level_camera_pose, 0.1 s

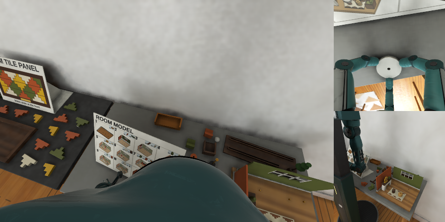R -245 771 32, 0 100 0, 49 0 -87, 51, tips 0 -35 143, 29 17 140, -29 17 140. Base. Camera 778, 0 83 55, 100 0 0
R439693258500600500549500413051t500500500i500500500m500500500 B500500500

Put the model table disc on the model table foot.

R439690258500600500549500413037t500506498i493496497m507496497
